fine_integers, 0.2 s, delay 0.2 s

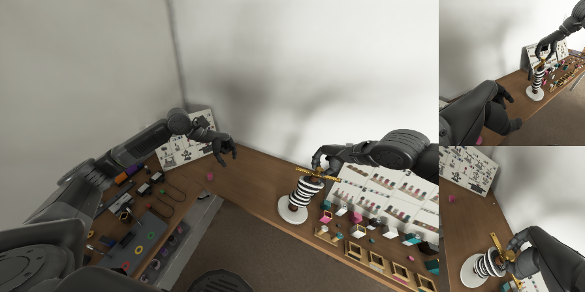R 495 -241 1083, 1 1 -100, 92 40 1, 18, tips 14 29 124, 24 62 125, 6 63 124, -10 41 57, -21 40 52. L 434 84 1107, -28 -47 -84, -86 52 0, 23, tips 15 -21 125, 15 -73 126, 6 -43 74, -10 -40 66, -21 -39 60. Base. Head 15 42. Camera 72 22 1497, 72 20 -66, 26 -97 0
49524,-24089,108269,17228,26249,141,1841,1443,2934,12389,2379,6234,12531,611,6316,12450,-962,4079,5738,-2136,4034,5215,43358,8353,110651,12846,-22765,3813,2256,1530,-2060,12482,1505,-7300,12562,640,-4331,7419,-997,-4027,6599,-2102,-3878,5965,0,0,0,2640,7243

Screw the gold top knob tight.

49490,-24135,107773,21153,23267,22,380,1732,5363,11498,2119,4775,12035,578,5133,11968,-1006,4211,5613,-2143,4146,5098,43391,8337,110649,12850,-22768,3805,2261,1545,-2012,12482,1501,-7238,12557,640,-4344,7449,-1001,-4020,6562,-2073,-3870,5970,4,-2,0,2662,7244
